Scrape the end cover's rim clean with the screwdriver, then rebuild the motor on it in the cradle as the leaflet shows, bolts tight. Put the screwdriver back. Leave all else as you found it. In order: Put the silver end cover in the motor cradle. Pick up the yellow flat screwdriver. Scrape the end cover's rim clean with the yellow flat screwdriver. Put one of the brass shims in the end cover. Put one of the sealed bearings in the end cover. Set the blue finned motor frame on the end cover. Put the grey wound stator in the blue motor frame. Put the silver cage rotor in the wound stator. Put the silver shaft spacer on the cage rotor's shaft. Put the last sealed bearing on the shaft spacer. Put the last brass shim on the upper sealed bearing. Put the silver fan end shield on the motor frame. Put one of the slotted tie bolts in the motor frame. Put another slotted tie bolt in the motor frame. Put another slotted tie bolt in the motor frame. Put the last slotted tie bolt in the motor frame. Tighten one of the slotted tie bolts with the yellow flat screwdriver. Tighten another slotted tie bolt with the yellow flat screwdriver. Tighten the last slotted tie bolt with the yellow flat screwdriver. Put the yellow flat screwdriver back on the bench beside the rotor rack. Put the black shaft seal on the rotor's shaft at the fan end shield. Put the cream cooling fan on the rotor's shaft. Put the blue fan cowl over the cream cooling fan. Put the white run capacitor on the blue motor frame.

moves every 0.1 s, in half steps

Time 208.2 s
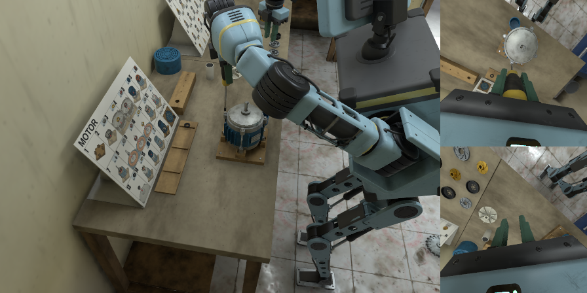C548 R550673556500600500565500424024e612637597 L507656469512599501524498403029e534612400

L499500507500382500500
L497500508500382500500e516474481
L493500505500384500500
L493498505500384500500e523466488
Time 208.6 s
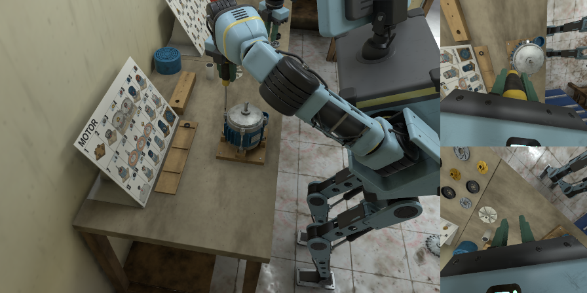C548 R550673556500600500565500424024e612637597 L507656470507599510591498458029e537607396

L494500502500386500500e527462493
L496506501501418502500
L498518501
L500516500500528500500
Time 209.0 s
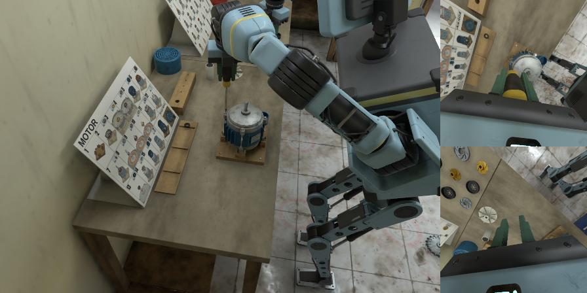C548 R550672556500600500565500424024e612636597 L506658470501599512600499501029e541601395

L503512497499582498500e478530500
L505512496499612498500e475536503
L505512496498620501500e476538510
L504512494498620501500e477538513
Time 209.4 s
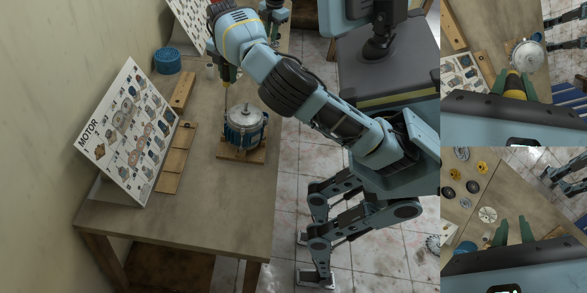C548 R550673556500600500565500424024e612637597 L507658470509599507570498428029e537608396

L501512493500618500500e482532514
L500512494500614500500e486526514
L498512494500608500500e491518516
L497512493500608500500e494512513
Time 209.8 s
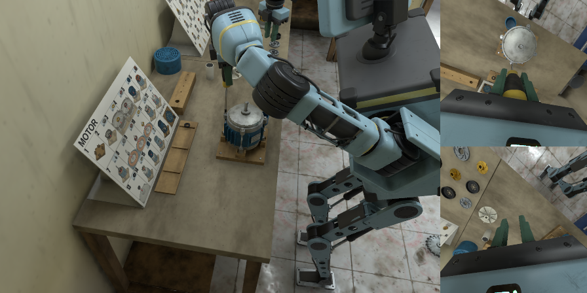C548 R550672556500600500565500424024e612637597 L508658469512599497494498400029e534612400

L495512493502614499500e493516509
L493512494502618499500e490520508
L492512497500618500500e491520506
L493512499500618500500e492516501
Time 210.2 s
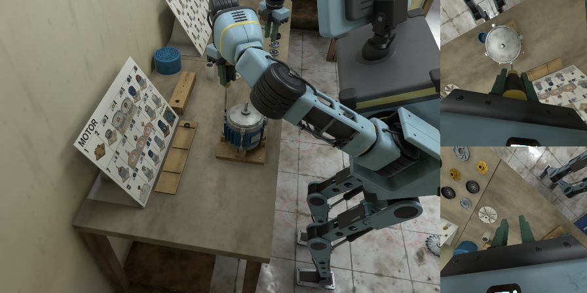C548 R550672556500600500565500424024e612637597 L507658468505599489420498441029e533615403

L491512499502620499500e490518496
L489512500502620499500e491516488
L490512502502620499500e490516487
L491512504502620499500e490516485
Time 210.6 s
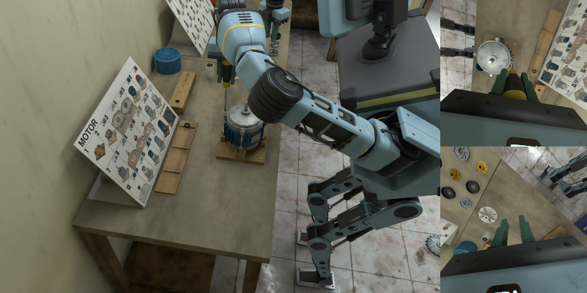C548 R550672556500600500565500424024e612637597 L506658467495599489403498526029e532617401

L491512506501618497500e490518480
L491512506501618497500e489520478
L495512509502620499500e488522477
L495512509502620499500e486526482
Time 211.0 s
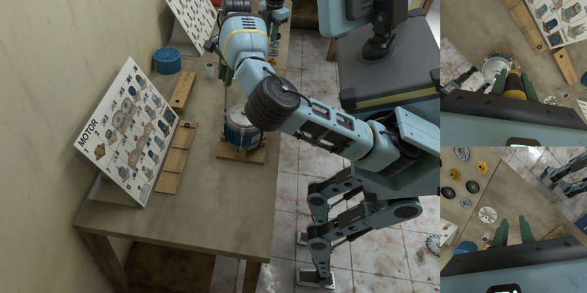C548 R550673556500600500565500424024e612637597 L505658468488599496459498591029e530620398

L497512510499620498500e489526478
L497512510499618498500e488528486
L499512509501616497500e488530486
L503512507502614499500e488528487
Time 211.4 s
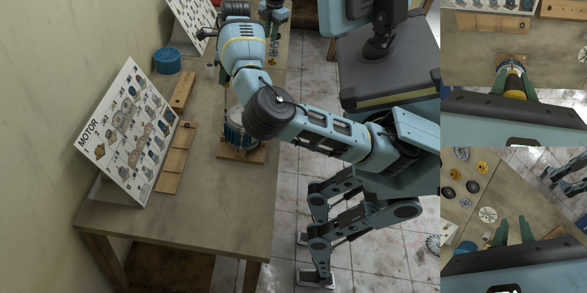C548 R550673556500600500565500424024e612636597 L505658469490599506544499590029e528624395

L505512507502614499500e490526491
L504512505501600497500
L501512504501556497500
hold
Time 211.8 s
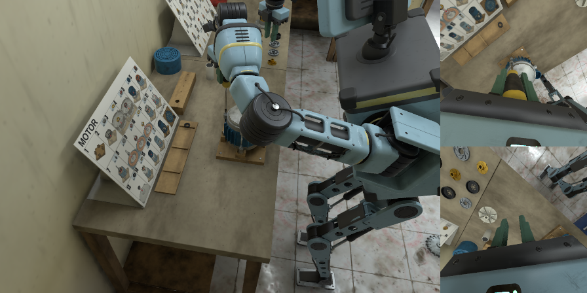C548 R550672556500600500565500424024e612637597 L506658470495599511585499553029e527628394

L501512502502504499500
hold
L499512503501502497500
hold
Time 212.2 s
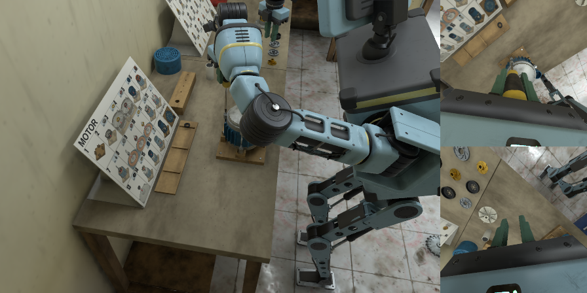C548 R550672556500600500565500424024e612637597 L506658470495599511585499553029e527628393

hold
L498500501
L498492501502494499500
L497490499500454500500e512466497
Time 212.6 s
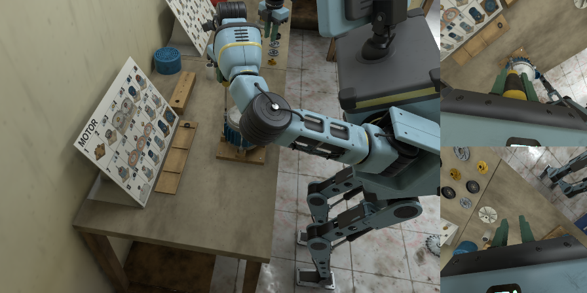C548 R550673556500600500565500424024e612637597 L505657470494599511581498558029e527628394

L496494495500412500500e516454498
L497496493500392500500
L497500493500384500500e511474511
L497500493500382500500e512472514
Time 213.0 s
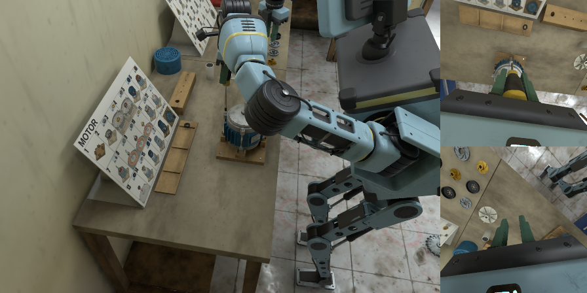C548 R550672556500600500565500424024e612637597 L505656469488599503512498599029e530620394

L499498492500384500500e511476517
L501500493500384500500e510482520
L504498494500384500500
L504500494500384500500e511482522
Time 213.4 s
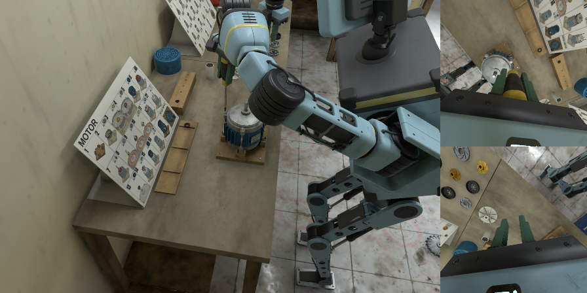C548 R550673556500600500565500424024e612637597 L506656468490599493431498572029e532616398

L504500494500384500500
L507500497500384500500e509488518
L508502499500384500500e510486515
L508498499500382500500e509488512
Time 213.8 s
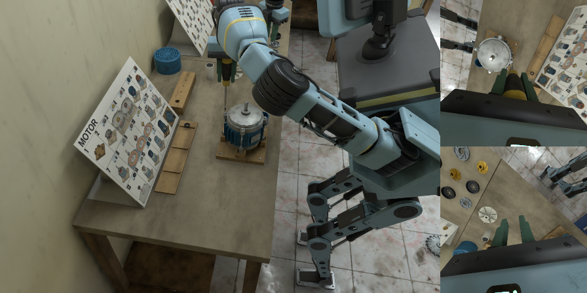C548 R550672556500600500565500424024e612637597 L506656467499599488400498492029e534612402

L507498501502382499500e507488508
L506500504502384499500
L506500504500386500500
L504502505500390500500
